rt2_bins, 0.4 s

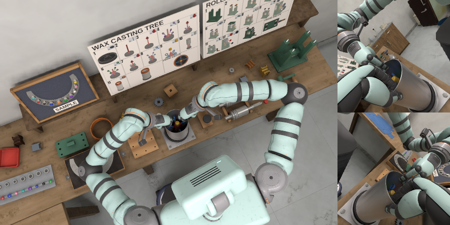R 415 -53 171, 0 -6 -100, 1 100 -6, 0, tips 13 35 104, 17 43 105, 6 44 104. L 414 44 166, 0 -6 -100, 0 100 -6, 0, tips 14 -35 104, 18 -43 105, 5 -44 105. Base. Camera 134 118 1337, 27 -9 -96, -31 -95 0

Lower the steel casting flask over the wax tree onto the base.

0 128 128 126 131 127 128 255 129 128 128 128 128 128 128 128 128 128 128 129 133 128 128 255 128 128 128 128 128 128 128 128 128 128 128 128
